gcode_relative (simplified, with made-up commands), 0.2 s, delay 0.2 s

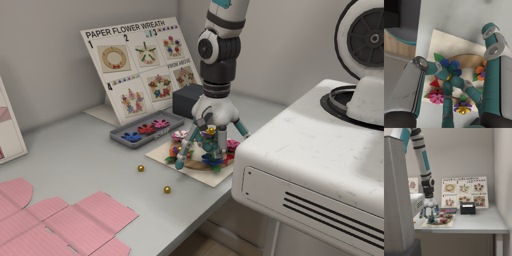R 369 -74 44, -1 0 -100, 80 -60 -1, 9, tips 0 -12 133, 89 -29 145, 7 10 133, -8 10 133, -89 -29 145. Base. Camera 16 496 442, 53 -72 -45, -80 -60 3

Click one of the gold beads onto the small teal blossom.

G91 G1 X0.3 Y-0.2 Z2.3 A0.0 B0.0 C0.0 S0.0
